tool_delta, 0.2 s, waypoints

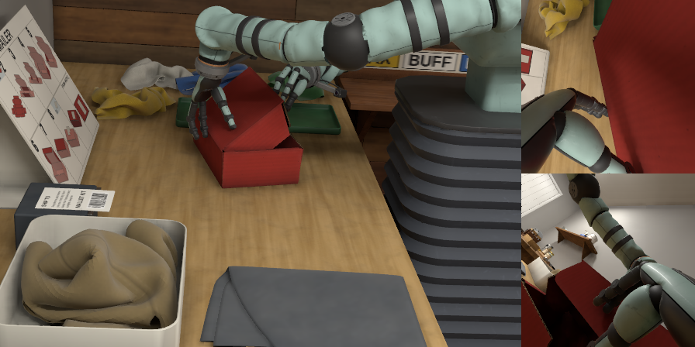R 78 514 1558, -44 58 -68, -26 -81 -52, 47, tips 7 -12 102, 20 47 107, 4 49 107. L -49 556 1476, 32 89 -32, 65 -45 -62, 81, tips 13 11 103, 17 -79 106, 3 -90 105. Base. Camera 645, 3 40 92, 100 -7 0

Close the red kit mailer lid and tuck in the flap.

R502496501503502504499t500500501i500500500m500500501 L501501500501501499500t500500500i502501500m500501500 B500500500
